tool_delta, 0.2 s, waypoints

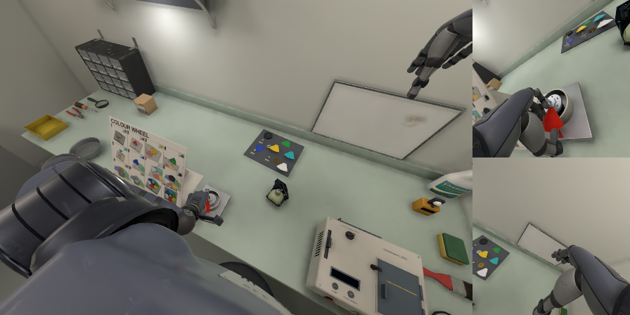R 379 194 357, 0 100 0, 55 0 83, 96, tips 15 -12 123, 21 106 124, 4 106 125, -13 107 122, -28 104 102. L -129 713 282, 2 100 9, -9 9 -99, 28, tips 16 -18 107, 16 -77 108, 6 -44 63, -10 -43 57, -22 -41 51. Head 34 53. Camera 764, 0 80 61, 100 0 0

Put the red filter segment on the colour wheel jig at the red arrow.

R500500500 L500500500500500500502t500502500i500498500m500501501r500501501l500500500
